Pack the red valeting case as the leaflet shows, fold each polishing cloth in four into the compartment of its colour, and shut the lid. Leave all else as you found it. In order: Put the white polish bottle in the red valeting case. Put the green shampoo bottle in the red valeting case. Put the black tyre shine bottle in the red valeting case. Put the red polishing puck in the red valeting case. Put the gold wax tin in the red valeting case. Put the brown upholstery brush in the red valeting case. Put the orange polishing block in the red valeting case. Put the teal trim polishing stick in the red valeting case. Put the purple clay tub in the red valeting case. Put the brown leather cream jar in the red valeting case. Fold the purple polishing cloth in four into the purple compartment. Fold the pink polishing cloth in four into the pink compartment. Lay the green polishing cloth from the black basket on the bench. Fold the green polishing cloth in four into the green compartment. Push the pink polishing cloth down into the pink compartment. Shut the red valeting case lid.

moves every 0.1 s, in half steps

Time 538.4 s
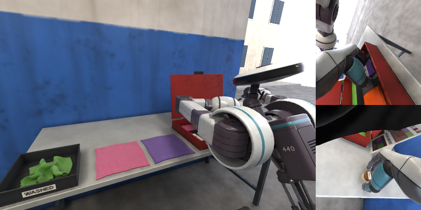C516 R711624624500600500401500489058t521519653i530597655m506597655e730569522 L673622522480587545409500458051t522483653i530412655m506411655e545568495

L500506500
L500500500
hold
hold
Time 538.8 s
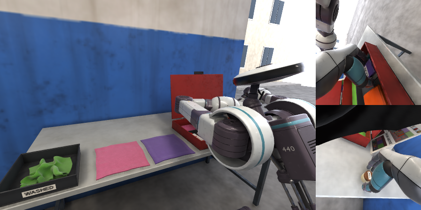C516 R711624624500600500401500489058t521519653i530597655m506597655e730569522 L673622522480587545409500458051t522483653i530412655m506411655e545568495

hold
hold
hold
Lt499485499
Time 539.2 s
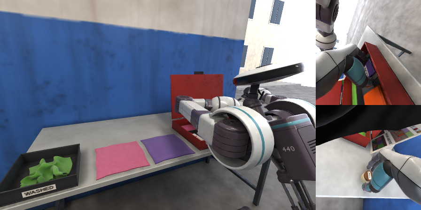C516 R711624624500600500401500489058t521519653i530597655m506597655e730569522 L673622522480587545409500458051t522483653i530412655m506411655e545568495

hold
hold
hold
hold
